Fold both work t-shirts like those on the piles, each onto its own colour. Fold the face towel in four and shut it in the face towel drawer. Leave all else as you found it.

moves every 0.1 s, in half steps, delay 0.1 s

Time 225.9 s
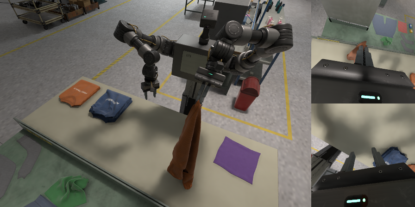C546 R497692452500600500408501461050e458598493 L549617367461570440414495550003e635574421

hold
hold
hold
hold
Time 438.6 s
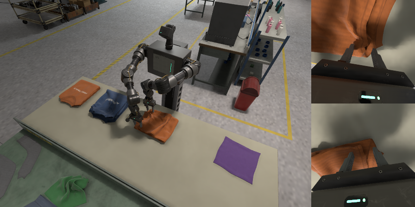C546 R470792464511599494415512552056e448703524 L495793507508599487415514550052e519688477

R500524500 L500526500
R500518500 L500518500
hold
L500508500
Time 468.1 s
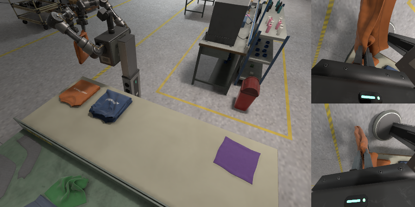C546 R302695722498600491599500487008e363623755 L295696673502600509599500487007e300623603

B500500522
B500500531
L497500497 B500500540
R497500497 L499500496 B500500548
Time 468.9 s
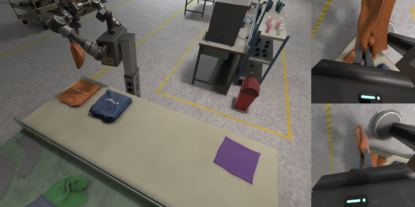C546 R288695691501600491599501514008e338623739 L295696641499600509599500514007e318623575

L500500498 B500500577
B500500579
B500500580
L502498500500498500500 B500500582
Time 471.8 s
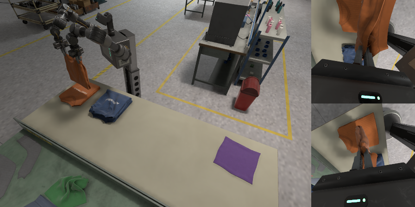C546 R299695591507600494557501582008e298623660 L340696562493600506557500582007e404623534

R500500503 L500500503
R497502510500496500500 L502502514500496500500
R494504521502492501500 L502504530501494498500
R490508533503488500500 L502508550501490498500
R488512544503486500500 L503512564502486497500
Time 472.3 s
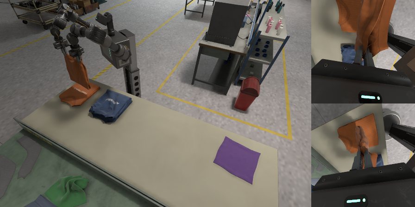C546 R299696594507600495554500584008e297623663 L340697566493600506555499584007e402623535

R491518551504486498500 L506516571502486497500
R495520552506486499500 L510518569504488495500
R500522551507488498500 L514522567504490495500
R507524549507490498500 L518526565505492497500
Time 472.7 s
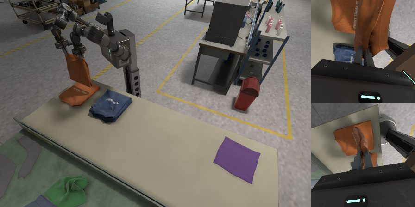C546 R297700604508600499546497589008e292624670 L341700579495600507547496588007e396624538

R513528551507494498500 L523528564505494497500
R519530553508496496500 L526528561507498498500
R526530558508498496500e484508530 L527528559508500496500e480512502
R527532557508498496500e485508529 L528530555509500495500
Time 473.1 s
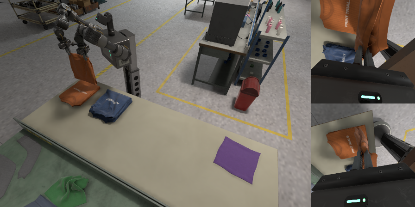C546 R300706614510599504543492590008e288626676 L346706592497599510544492589007e391626539

R524542547511498496500 L524540544509500495500
R518552532512498494500 L518550532511500496500
R509550515509500495500 L509550515511500496500
R503540502507500495500 L502540504508500496500
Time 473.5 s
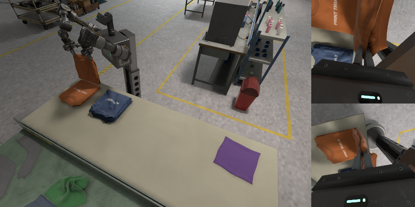C546 R305715623513599510542485589008e284631677 L350714601500599516544485589007e385633537

R502522501 L500522500
hold
hold
R502498501
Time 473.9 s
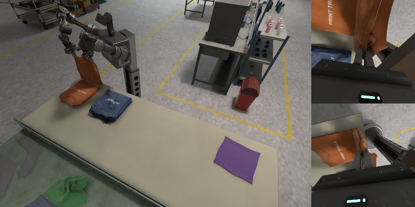C546 R305719623514598512542483589008e283632676 L350719600501598519544483588007e383635536

hold
hold
hold
R500500500 L501500498
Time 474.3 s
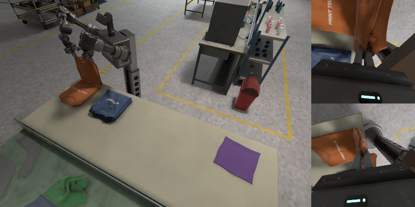C546 R304719623514598512542483589008e283632676 L350719600501598519544483588007e383635536

R500500500 L502500497
hold
hold
hold
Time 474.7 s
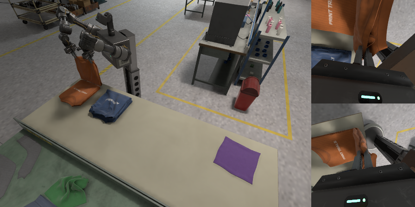C546 R304719623514598512542483589008e283633675 L350719600501598519544483588007e384635535

hold
hold
hold
hold
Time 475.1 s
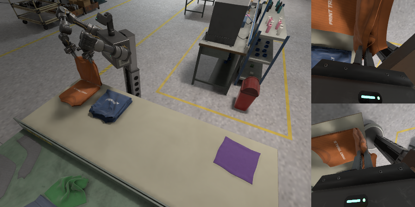C546 R304719623514598512542483589008e283633675 L350719600501598519544483588007e384635535

hold
hold
hold
hold
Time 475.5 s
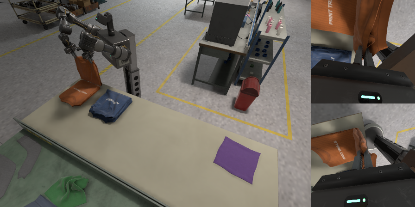C546 R304719623514598512542483589008e283633675 L350719600501598519544483588007e384635535

hold
R498496493 L497496495
R495492486 L493494487
R490490477 L489494476
R487494472 L485498470
R488508473503500500500 L487508472501500498500
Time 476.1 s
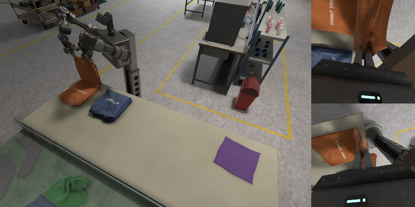C546 R303717619514598512542483589008e284632672 L348718596501598519544483588007e385635533

R492522478 L489520479
R492528481504498498500 L491528483504500498500
R489528481504498498500 L489528481504500498500
R489526479504500498500 L487526477506500499500
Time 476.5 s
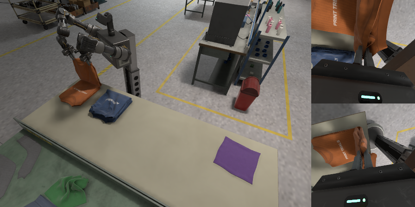C546 R301722615515598514542480589008e284635666 L346722592502598521544480588007e384640530

R489524476504500498500 L488524473504500498500
R488522473504498498500 L488522473504498498500
R488524473504498498500 L489522476504500498500
R488524473504500498500e510512462 L489524476504500498500e503516487
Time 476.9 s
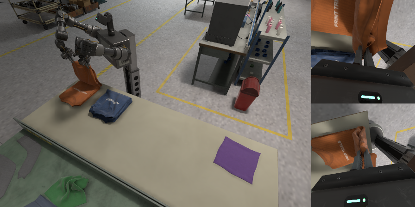C546 R298727610516597517541477588008e285639658 L344727587504597523543477587007e384645527

R488526473504500498500 L487524475504500498500
R487524475 L488524473
R487522475503500500500 L490522474503500500500
R486522476504500498500 L490522474504500498500
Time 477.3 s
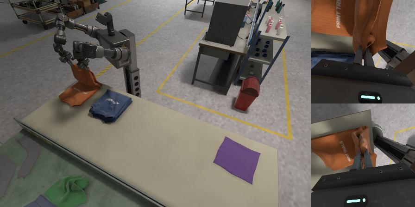C546 R296732605518596519541475588008e286642651 L341732582505597526543475587007e384648524

R487522475 L488522473
R485522473504498498500 L487522472504500498500
R485522473 L487520472504500498500
R487522472504500498500 L487520472504500498500
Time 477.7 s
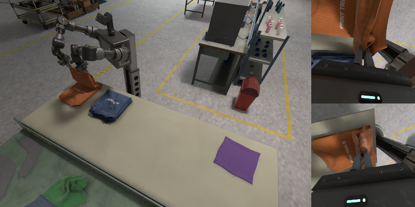C546 R293736599519596522540472587008e289646643 L339736577506596529543472586007e384652522

R487520475 L487520472
R489516479503500500500 L489518479503500500500
R491510485 L491512485
R496504492 L495504493501500498500
